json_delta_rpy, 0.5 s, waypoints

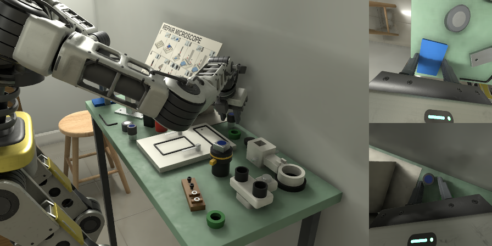R 579 -45 36, 37 29 -88, 61 -79 0, 36. L 271 327 17, 0 0 -100, 3 -100 0, 55. Base. Camera 78 -847 484, 36 82 -44, 92 -40 -1

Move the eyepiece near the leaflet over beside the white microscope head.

{"right": {"position": {"x": 6.9, "y": 6.7, "z": -1.0}, "rotation": {"roll": 0.0, "pitch": -0.1, "yaw": -0.1}}, "left": {"position": {"x": -0.2, "y": 0.2, "z": -1.0}, "rotation": {"roll": -0.1, "pitch": 0.0, "yaw": 0.0}, "grip": 0.41}, "base": {"forward": -0.1, "left": -0.1, "turn_left": 0.0}}
